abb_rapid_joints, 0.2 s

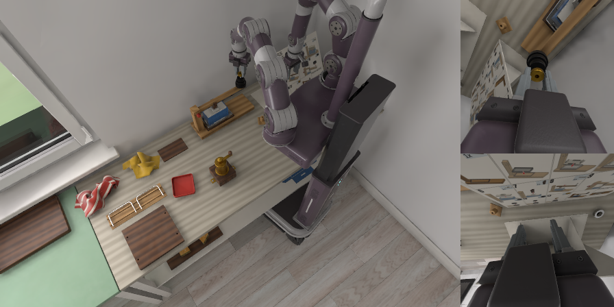R joints 8 10 39 123 1 8 -1, 302 -222 231, 0 0 -100, -13 -99 0, 52. L joints -28 40 20 74 -1 46 137, 482 -31 265, 0 2 -100, 95 32 1, 27. Torso joints 840. Base. Camera -304 738 1345, 39 -32 -86, -71 -70 -7
T_ROB_R: MoveAbsJ [7.8,10.2,38.6,123.3,0.7,7.6,-0.8], vmax, fine, tool0;
T_ROB_R: g_MoveTo 52.0;
T_ROB_L: MoveAbsJ [-27.9,40.1,20.0,74.1,-1.2,46.0,137.3], vmax, fine, tool0;
T_ROB_L: g_MoveTo 27.3;
Set_torso [840.2];
Set_base [0.0,0.0,0.0];

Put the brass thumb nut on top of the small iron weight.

T_ROB_L: MoveAbsJ [-28.0,40.6,20.4,74.0,-1.2,45.3,137.3], vmax, fine, tool0;
T_ROB_L: g_MoveTo 15.9;
Set_base [-0.1,0.0,0.0];
